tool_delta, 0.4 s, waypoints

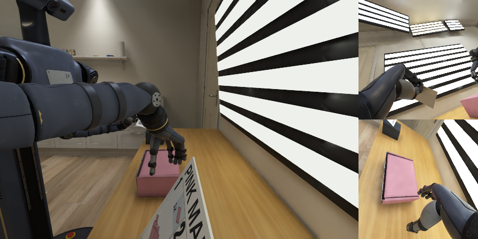R -43 239 457, -4 100 -8, 52 9 85, 84, tips 15 -3 124, 21 97 126, 4 97 125, -13 97 122, -28 98 106. L -228 215 968, 79 14 -60, -18 98 0, 0, tips 15 -43 124, 21 -51 125, 4 -52 125, -12 -50 121, -28 -49 109. Base. Camera 376, 0 22 98, 100 -2 0

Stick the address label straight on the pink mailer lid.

R500500500t500499501i500500500m500500500r500500500l500500500 L538488544490501491500t503492497i499506498m500503499r500500500l500500500 B500500500
